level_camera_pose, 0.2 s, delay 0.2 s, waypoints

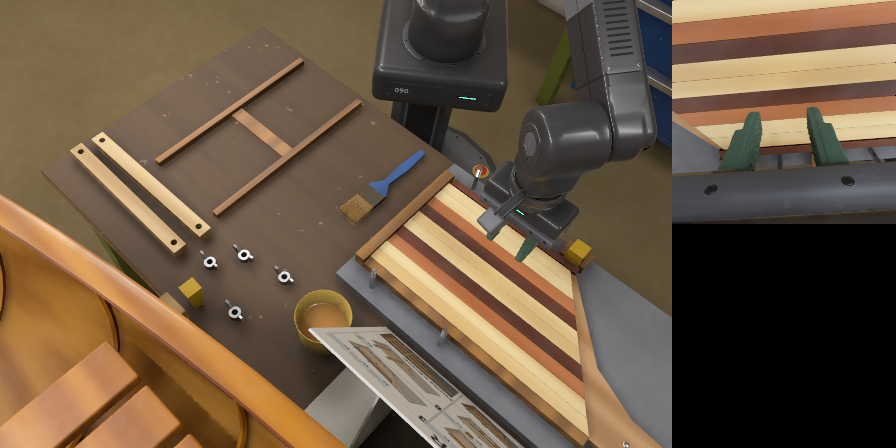R 256 742 432, 0 100 0, -72 0 69, 39. Base. Camera 846, 2 85 53, 100 -2 0
R564686358500600500428500569039 B500500500

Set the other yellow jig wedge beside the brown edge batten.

R528686354500600500428499570036
